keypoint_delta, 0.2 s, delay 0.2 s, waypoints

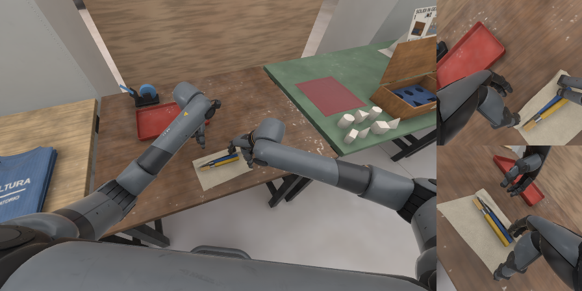R 92 591 363, 10 99 -13, -63 16 76, 86, tips 17 -5 124, 28 97 124, 6 98 124, -13 41 67. L -66 558 415, 17 84 -52, 21 -54 -81, 49, tips 17 -14 123, 27 -80 125, 6 -80 125, -13 -40 66. Base. Head 6 54. Camera 634, 0 81 58, 100 0 0

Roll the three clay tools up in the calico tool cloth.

R502501502504498496498500503t500500500i500500501m500501500r500500500 L517515518519480492513487473t500500500i500501500m500501500r500501499 B500500501
